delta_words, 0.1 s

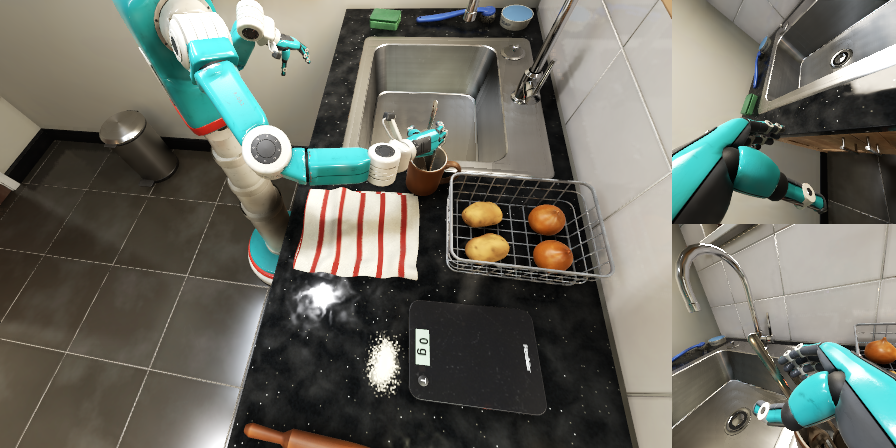R 142 489 483, 16 41 90, 99 -13 -11, 40, tips 9 6 82, 14 56 82, 3 56 83, -8 56 81, -18 58 72. L -155 514 756, 0 100 0, -82 0 -58, 63, tips 10 8 81, 14 -69 82, 3 -70 83, -8 -70 80, -19 -69 68. Camera 625, -8 88 47, 100 9 0

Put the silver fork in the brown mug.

R right 0 close 8t501507500i500494500m500494500r500495500l500496500 L right 0 tipaway 0
